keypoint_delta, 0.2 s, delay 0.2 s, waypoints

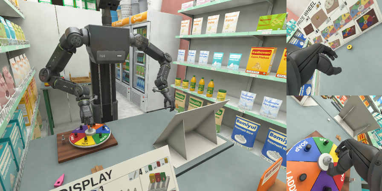R -293 443 742, 0 100 0, 50 0 -86, 23, tips 13 15 91, 13 65 93, 5 36 63, -8 34 55, -18 33 49. L 195 418 955, 0 100 0, -71 0 70, 31, tips 13 -17 105, 20 -61 106, 6 -61 106, -9 -34 56, -18 -33 50. Base. Camera 540, 1 32 95, 100 -3 0

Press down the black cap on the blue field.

R500501500487500522513500476t502483512i502519512m499523534r500500500l500500500 L500499500503501497496501503t501500500m500500500r500500500l500500500 B500499500
